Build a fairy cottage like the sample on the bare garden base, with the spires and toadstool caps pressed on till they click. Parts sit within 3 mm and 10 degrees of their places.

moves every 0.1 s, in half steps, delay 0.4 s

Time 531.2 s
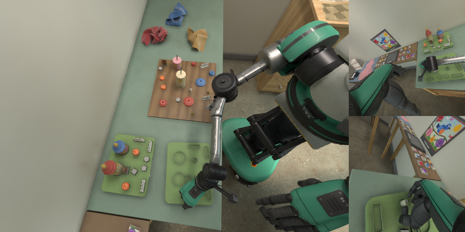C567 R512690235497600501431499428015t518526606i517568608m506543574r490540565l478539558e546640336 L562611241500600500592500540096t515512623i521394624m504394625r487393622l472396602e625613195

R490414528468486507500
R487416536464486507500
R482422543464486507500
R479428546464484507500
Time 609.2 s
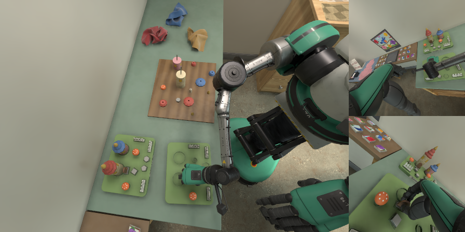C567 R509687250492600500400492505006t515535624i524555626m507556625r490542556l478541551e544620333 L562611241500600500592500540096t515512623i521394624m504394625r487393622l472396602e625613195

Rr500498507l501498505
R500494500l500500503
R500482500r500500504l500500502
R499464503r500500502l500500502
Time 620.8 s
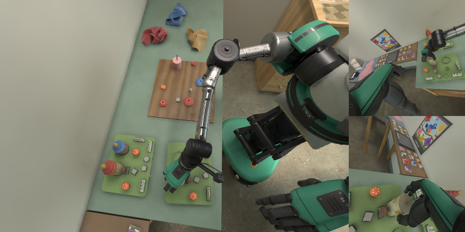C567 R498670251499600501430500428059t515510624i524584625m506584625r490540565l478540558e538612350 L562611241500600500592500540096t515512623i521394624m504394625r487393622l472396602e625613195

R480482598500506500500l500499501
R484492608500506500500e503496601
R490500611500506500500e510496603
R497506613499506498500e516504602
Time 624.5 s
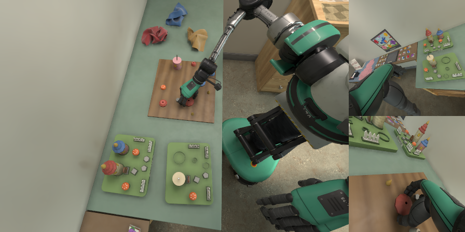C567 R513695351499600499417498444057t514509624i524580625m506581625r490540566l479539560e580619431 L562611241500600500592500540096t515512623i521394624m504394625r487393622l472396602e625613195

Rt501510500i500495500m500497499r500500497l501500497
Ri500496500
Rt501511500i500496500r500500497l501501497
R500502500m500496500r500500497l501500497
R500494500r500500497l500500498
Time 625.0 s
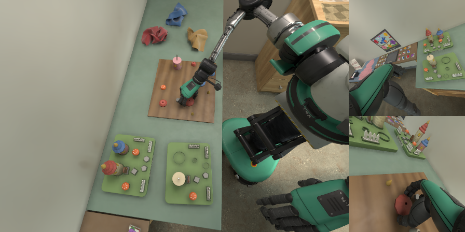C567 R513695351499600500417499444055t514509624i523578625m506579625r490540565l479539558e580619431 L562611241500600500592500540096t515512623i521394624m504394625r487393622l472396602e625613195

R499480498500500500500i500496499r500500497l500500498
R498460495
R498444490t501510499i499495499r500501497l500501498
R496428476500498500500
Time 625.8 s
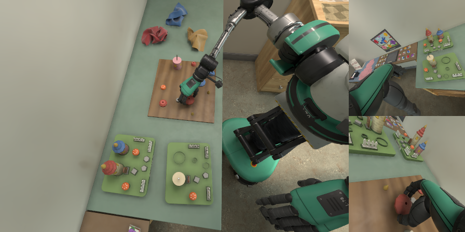C567 R512684349499600499417499444054t515510624i524578625m506579626r490541558l479540552e580618431 L562611241500600500592500540096t515512623i521394624m504394625r487393622l472396602e625613195

R487440405500492500500r500501499l500501499e421470443
R487444401500492500500e424466435
R486450399500490500500
R486456397500490500500
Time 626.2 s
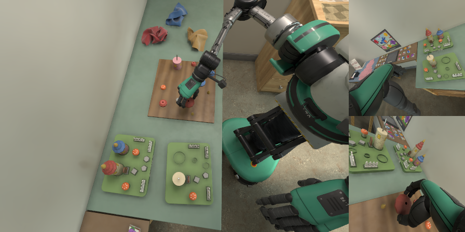C567 R510669333499600499421499439054t515510624i523578625m506578626r490541557l478541552e568616424 L562611241500600500592500540096t515512623i521394624m504394625r487393622l472396602e625613195

R486458397500490500500
R485462395498490501500
R484466393498490501500e454472409
R486472393498490501500
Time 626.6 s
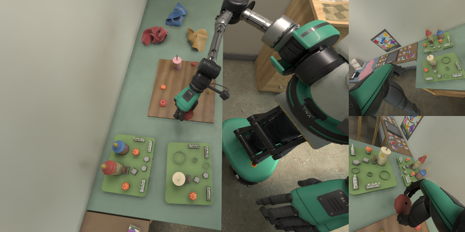C567 R507658312499600500425500434054t515510624i523578625m506578626r490542556l478542551e553609409 L562611241500600500592500540096t515512623i521394624m504394625r487393622l472396602e625613195

R486472393499490503500
R485478391499492503500
R483482392498492501500
R483488392500490500500e488492394
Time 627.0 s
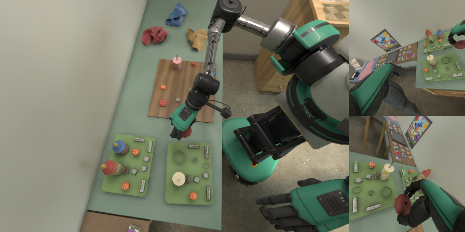C567 R504651290500600500430500429054t515510624i523578625m506578626r490542556l478542551e543604390 L562611241500600500592500540096t515512623i521394624m504394625r487393622l472396602e625612195

R485492395500490500500e496496397
R486500408499492503500t499510500r500501500e501504408
R488508427499494503500e505510426
R492514456499496503500
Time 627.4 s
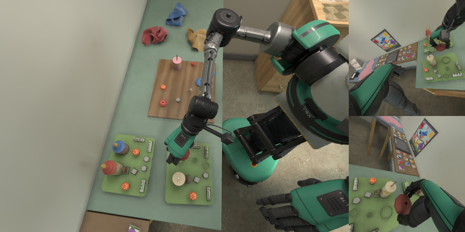C567 R500648267500600500435501424054t515510624i523578625m506578626r490542556l478542551e538602368 L562611241500600500592500540096t515512623i521394624m504394625r487393622l472396602e625613195

R495516478
R497510493
R497504499498500501500
R501500502
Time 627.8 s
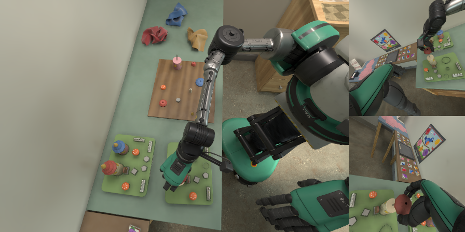C567 R498649251500600501439501421053t514510625i523578625m506578626r490543556l478542551e539603351 L562611241500600500592500540096t515512623i521394624m504394625r487393622l472396602e625613195

hold
Rt501510499i500495500
hold
hold
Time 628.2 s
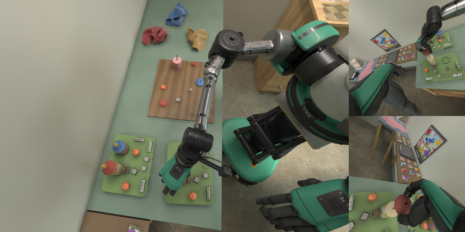C567 R498650250500600500439500421053t514510625i523578625m506578626r490543556l478542551e539604351 L562611241500600500592500540096t515512623i521394624m504394625r487393622l472396602e625613195

R501502502499500503500
R503508501500502504500
R503510501500502504500
R502510499
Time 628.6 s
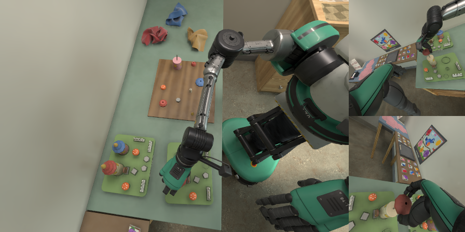C567 R498650250500600500439500421053t514510624i524578626m506578626r490543556l478542551e539604351 L562611241500600500592500540096t515512623i521394624m504394625r487393622l472396602e625613195

R500510500
R500510500
R501510502
R501508502t502510499
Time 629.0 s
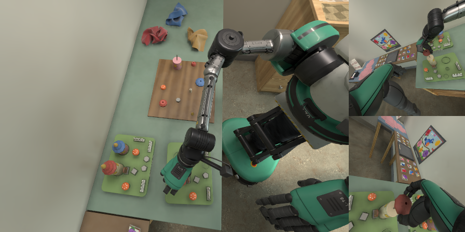C567 R498652250497600500438498421053t514510624i524578626m506578626r490543556l478542551e539605352 L562611241500600500592500540096t515512623i521394624m504394625r487393622l472396602e625613195

hold
R502500499
hold
hold
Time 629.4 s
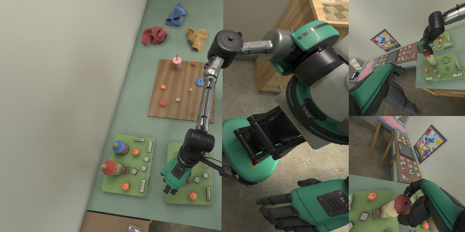C567 R498654250497600500438498421053t514510624i524578626m506578626r490543556l478542551e538606352 L562611241500600500592500540096t515512623i521394624m504394625r487393622l472396602e625613195

R500512500
R500526500
R501536502
R500538500
R500536500e500510500
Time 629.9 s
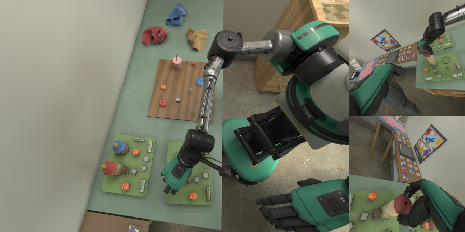C567 R498655250497600499439498421053t515510624i524578626m506578626r490543556l478542551e538606352 L562611241500600500592500540096t515512623i521394624m504394625r487393622l472396602e625613195

R502534499e500506496
R502524499
R501518502t500507500i499496500m500496499
Rt500502500i500499500m500499500
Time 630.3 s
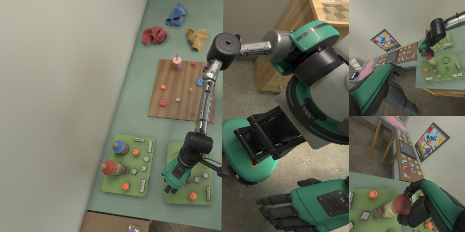C567 R498662250497600500438498421053t515510624i524578626m506578626r490543556l478542551e538609352 L562611241500600500592500540096t515512623i521394624m504394625r487393622l472396602e625613195

Rt500499500i500501500m500501500
R500500500t500499500m500502500
Rt500498500i500502500m500502500
Rt500498500i500503500m500503500
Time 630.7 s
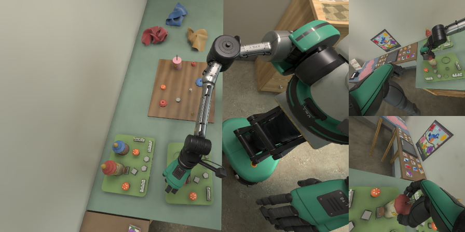C567 R498667250497600499439498421054t515510624i524578626m506578626r490543556l478542551e538610352 L562611241500600500592500540096t515512623i521394624m504394625r487393622l472396602e625613195

Rt500496500i500507500m500506500r500499501l500499501
Rt500498500r500498504
Rt500501500i500503500l501498505
Rr500499507l501499503
Rl501499505
R500488500r500500504l500499504
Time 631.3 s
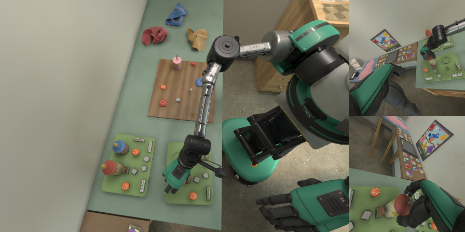C567 R498667250497600500439498421064t515506624i524585626m506584626r490542557l478541551e538610351 L562611241500600500592500540096t515512623i521394624m504394625r487393622l472396602e625613195

R500474500t500499500i500501500m500501500r500500502l500499504
R500452504l500500502
R501436513r500500501
R500430539
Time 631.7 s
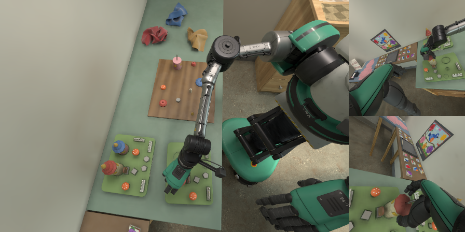C567 R498667250497600500439498421064t515507624i524586626m506586626r490540564l479540557e538610351 L562611241500600500592500540096t515512623i521394624m504394625r487393622l472396602e625613195

R499434568
R499450592e501472587
R500464605
R500478609
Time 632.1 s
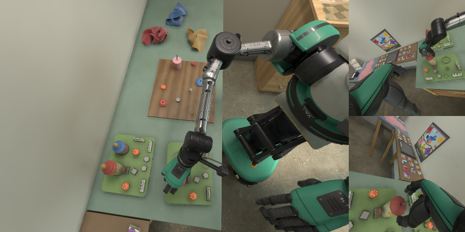C567 R498657252497600499439498421066t515507624i524587626m506587626r490540566l478539559e538606355 L562611241500600500592500540096t515512623i521394624m504394625r487393622l472396602e625613195

R501488611501502497500
R501492611
R501496613e531504596
R499502614
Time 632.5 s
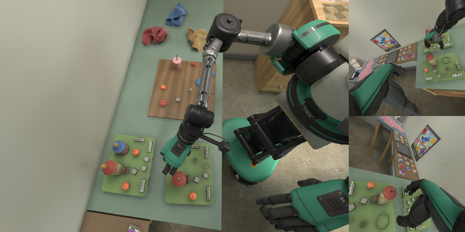C567 R498647271496600499438497421066t515506624i524587626m506587626r490540566l478539559e539602375 L562611241500600500592500540096t515512623i521394624m504394625r487393622l472396602e625613195

R499506614
R501510613501500497500
R501512613
R501514611
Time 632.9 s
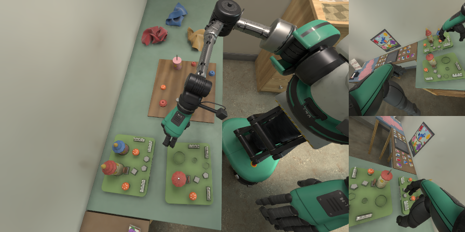C567 R498646294497600499438497422066t515506624i524587626m506587626r490540566l478539559e545604396 L562611241500600500592500540096t515512623i521394624m504394625r487393622l472396602e625613195

R499514612501502497500
R498514610
R500518609
R499518607
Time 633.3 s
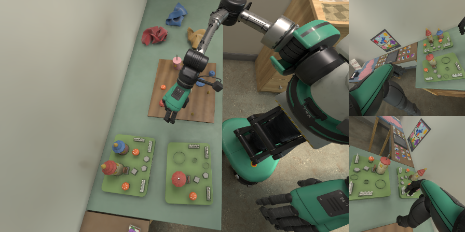C567 R498648318497600499438497422066t515506624i524587626m506587626r490540566l478539559e556609413 L562611241500600500592500540096t515512623i521394624m504394625r487393622l472396602e625613195

R499518607
R500520609
R501522611501500497500
R500522609e554518524
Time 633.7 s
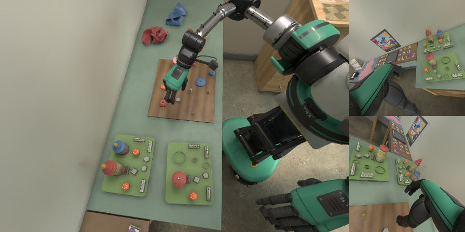C567 R498651341498600499437498422066t515506624i524587626m506587626r490540566l478539559e569614425 L562611241500600500592500540096t515512623i521394624m504394625r487393622l472396602e625613195

R501524607502502499500e548520520
R501528607502502499500e544518516 Le495504502
R499528607e539510514
R498532606e533506510
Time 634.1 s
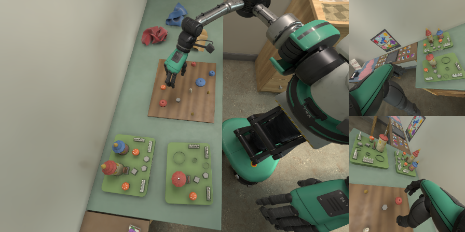C567 R498655363499600499437499422066t515506624i524587626m506587626r490540566l478539559e582617432 L562611241500600500592500540096t515512623i521394624m504394625r487393622l472396602e625613195

R500538605e526508508
R498540601e520508506
R498542595501502497500e513506505
R500544579e505504502
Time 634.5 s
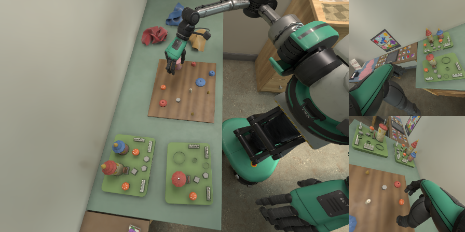C567 R498661386499600500436499423066t515506624i524587626m506587626r490540566l478539559e591620435 L562611241500600500592500540096t515512623i521394624m504394625r487393622l472396602e624613196

R500542561e502504499 Le504496498
R500534535
R498522516
R500512504
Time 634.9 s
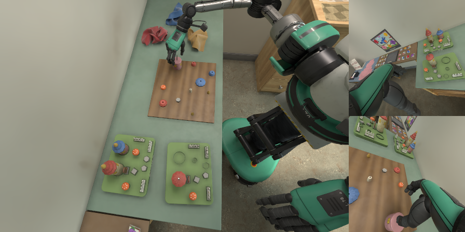C567 R497670406500600500436500423066t515506624i524587626m506587626r490540566l478539559e593621435 L562611241500600500592500540096t515512623i521394624m504394625r487393622l472396602e624613196

hold
hold
hold
R500506500
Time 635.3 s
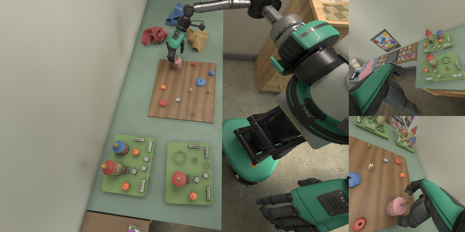C567 R497676413500600500436500423066t515506624i524587626m506587626r490540566l478539559e593621435 L562611241500600500592500540096t515512623i521394624m504394625r487393622l472396602e625613195

R500516500
R502528499
R502536499
R500532500
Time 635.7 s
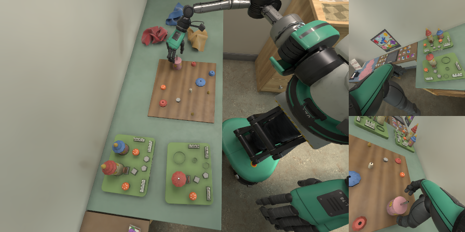C567 R497677413500600500436500424066t515506624i524587626m506587626r490540566l478539559e593621435 L562611241500600500592500540096t515512623i521394624m504394625r487393622l472396602e625613195

R500524500t500503500i500499500m500497500
R500514500t500505500i500496500m500495500
Rt500505500m500495500
Rt500505500i500496500m500495500
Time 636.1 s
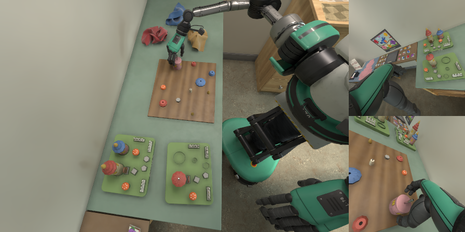C567 R497684413500600500436500423066t515506624i524587626m506587626r490540566l478539559e592621435 L562611241500600500592500540096t515512623i521394624m504394625r487393622l472396602e625613195

Rt500504500i500496500m500494500
Rt500504500i500495500m500494500
Rt500504500i500495500m500494500
Rt500499500i500495500m500499500
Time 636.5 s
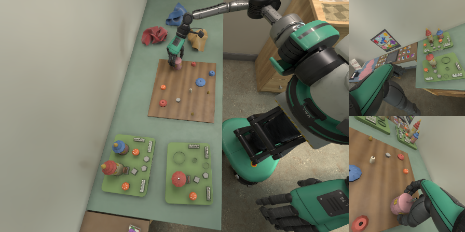C567 R497685413500600500436500423056t515512624i524583626m506581626r490540566l478539559e592621435 L562611241500600500592500540096t515512623i521394624m504394625r487393622l472396602e625613195

Ri500494500m500500499
Ri500494500
Rt500505499i499498499m500497499
Rt501513499i499497499m500493499r500500498l501500498
